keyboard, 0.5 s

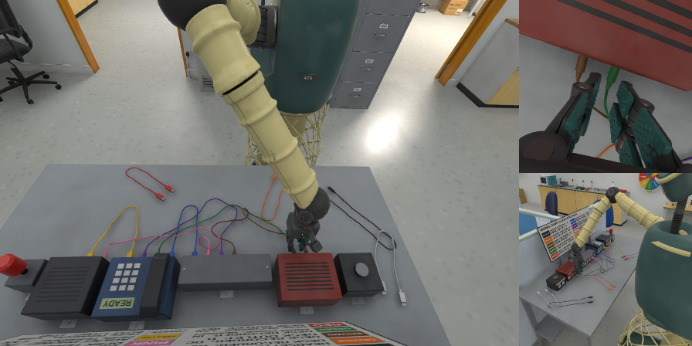R 158 708 310, 0 100 0, -100 0 -8, 23. Base. Camera 1593, 5 77 64, 100 -6 0

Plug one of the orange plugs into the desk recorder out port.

> a2 r23 w48 q19 z4
